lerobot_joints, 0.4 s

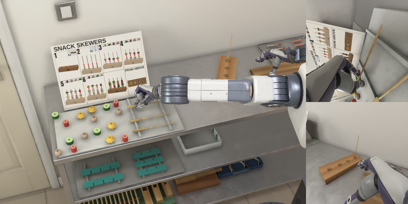R joints 69 23 -83 118 -148 64 -89, 468 117 153, -2 48 -88, 95 28 14, 96, tips 15 -12 123, 21 106 124, 4 106 125, -13 107 122, -28 104 102. L joints 38 102 -80 106 11 -49 60, 350 704 56, -17 68 -71, -97 -24 0, 0, tips 15 -35 124, 16 -56 125, 7 -44 66, -10 -40 58, -21 -40 53. Torso joints 728. Base. Camera -885 645 1261, 72 -1 -69, -2 -100 -1
{"right_j1.pos": 69.2, "right_j2.pos": 22.6, "right_j3.pos": -83.2, "right_j4.pos": 117.5, "right_j5.pos": -148.4, "right_j6.pos": 63.6, "right_j7.pos": -88.8, "right_grip.pos": 100, "right_thumb_x.pos": 15.0, "right_thumb_y.pos": -12.0, "right_thumb_z.pos": 123.1, "right_index_x.pos": 21.1, "right_index_y.pos": 105.7, "right_index_z.pos": 124.2, "right_middle_x.pos": 4.0, "right_middle_y.pos": 106.2, "right_middle_z.pos": 125.3, "right_ring_x.pos": -12.5, "right_ring_y.pos": 106.7, "right_ring_z.pos": 121.6, "right_little_x.pos": -28.1, "right_little_y.pos": 104.4, "right_little_z.pos": 102.2, "left_j1.pos": 38.2, "left_j2.pos": 101.8, "left_j3.pos": -80.0, "left_j4.pos": 106.2, "left_j5.pos": 11.3, "left_j6.pos": -49.0, "left_j7.pos": 59.7, "left_grip.pos": 0, "left_thumb_x.pos": 15.1, "left_thumb_y.pos": -35.3, "left_thumb_z.pos": 124.1, "left_index_x.pos": 16.1, "left_index_y.pos": -55.8, "left_index_z.pos": 125.2, "left_middle_x.pos": 6.6, "left_middle_y.pos": -43.6, "left_middle_z.pos": 66.4, "left_ring_x.pos": -9.5, "left_ring_y.pos": -40.2, "left_ring_z.pos": 58.2, "left_little_x.pos": -21.1, "left_little_y.pos": -39.8, "left_little_z.pos": 52.8, "t1.pos": 728.4, "forward.pos": 0.0, "left.pos": 0.0, "turn_left.pos": 0.0}

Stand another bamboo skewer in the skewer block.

{"right_j1.pos": 69.4, "right_j2.pos": 22.6, "right_j3.pos": -83.1, "right_j4.pos": 117.6, "right_j5.pos": -148.2, "right_j6.pos": 63.8, "right_j7.pos": -88.8, "right_grip.pos": 100, "right_thumb_x.pos": 14.9, "right_thumb_y.pos": -11.9, "right_thumb_z.pos": 123.1, "right_index_x.pos": 21.1, "right_index_y.pos": 105.6, "right_index_z.pos": 124.2, "right_middle_x.pos": 3.9, "right_middle_y.pos": 106.2, "right_middle_z.pos": 125.3, "right_ring_x.pos": -12.6, "right_ring_y.pos": 106.7, "right_ring_z.pos": 121.6, "right_little_x.pos": -28.2, "right_little_y.pos": 104.3, "right_little_z.pos": 102.2, "left_j1.pos": 42.4, "left_j2.pos": 103.9, "left_j3.pos": -75.8, "left_j4.pos": 112.7, "left_j5.pos": 19.8, "left_j6.pos": -53.6, "left_j7.pos": 51.4, "left_grip.pos": 0, "left_thumb_x.pos": 16.0, "left_thumb_y.pos": -43.6, "left_thumb_z.pos": 121.3, "left_index_x.pos": 17.1, "left_index_y.pos": -47.7, "left_index_z.pos": 123.1, "left_middle_x.pos": 6.6, "left_middle_y.pos": -44.6, "left_middle_z.pos": 63.4, "left_ring_x.pos": -10.5, "left_ring_y.pos": -41.7, "left_ring_z.pos": 56.3, "left_little_x.pos": -20.9, "left_little_y.pos": -40.4, "left_little_z.pos": 52.0, "t1.pos": 726.8, "forward.pos": -0.1, "left.pos": 0.2, "turn_left.pos": 0.0}
